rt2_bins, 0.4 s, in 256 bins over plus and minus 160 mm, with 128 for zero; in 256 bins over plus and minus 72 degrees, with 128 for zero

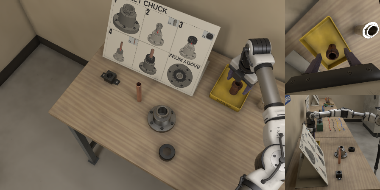R 899 70 69, 0 0 -100, -38 -93 1, 72. Base. Camera 242 94 1040, 39 24 -89, 52 -86 -1

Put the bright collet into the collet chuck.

0 129 104 168 128 128 128 87 128 128 128
